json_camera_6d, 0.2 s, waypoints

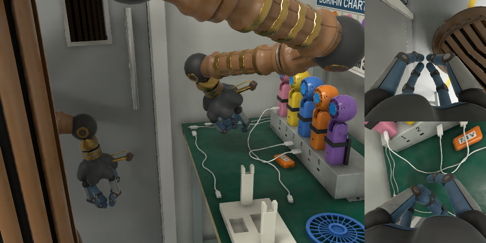R 187 16 1253, 50 60 63, -62 75 -23, 0, tips 0 34 115, 20 0 179, 0 -8 140, -19 0 179. L -250 263 1269, 16 87 46, 82 14 -56, 16, tips 0 18 179, 18 0 178, 0 -18 179, -17 0 178. Base. Camera 1386, -4 -92 -38
{"right": {"position": [0.187, 0.016, 1.253], "rotation": [0.609, 0.276, -0.744, -0.617, 0.754, -0.226], "gripper": 0.000, "thumb": [0.000, 0.034, 0.115], "index": [0.020, 0.000, 0.179], "middle": [0.000, -0.008, 0.140], "ring": [-0.019, 0.000, 0.179]}, "left": {"position": [-0.250, 0.263, 1.269], "rotation": [0.554, -0.464, 0.691, 0.816, 0.138, -0.561], "gripper": 0.016, "thumb": [0.000, 0.018, 0.179], "index": [0.018, 0.000, 0.178], "middle": [0.000, -0.018, 0.179], "ring": [-0.017, 0.000, 0.178]}, "base": [0.000, 0.000, 0.000]}

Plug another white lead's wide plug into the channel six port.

{"right": {"position": [0.153, 0.010, 1.270], "rotation": [0.783, 0.211, -0.586, -0.484, 0.798, -0.360], "gripper": 0.000, "thumb": [0.000, 0.033, 0.119], "index": [0.020, 0.000, 0.179], "middle": [-0.001, -0.015, 0.130], "ring": [-0.020, 0.001, 0.180]}, "left": {"position": [-0.250, 0.263, 1.269], "rotation": [0.554, -0.464, 0.692, 0.816, 0.138, -0.561], "gripper": 0.016, "thumb": [0.000, 0.017, 0.178], "index": [0.018, 0.000, 0.179], "middle": [0.000, -0.018, 0.179], "ring": [-0.018, 0.000, 0.178]}, "base": [0.000, 0.000, 0.000]}
